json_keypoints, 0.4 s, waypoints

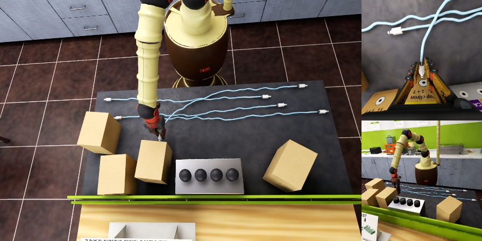R 543 -328 65, 5 -1 -100, 34 94 0, 17. Base. Camera 940 -188 1148, -38 -2 -93, 22 97 -11
{"arm": {"points": [537.6, -325.8, 184.9, 537.2, -345.0, 65.0, 549.7, -310.1, 65.1]}, "base": [0.0, 0.0, 0.000]}

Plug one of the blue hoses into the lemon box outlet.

{"arm": {"points": [562.1, -329.3, 181.4, 564.5, -340.4, 61.5, 571.3, -321.6, 61.6]}, "base": [0.7, 0.4, 0.000]}
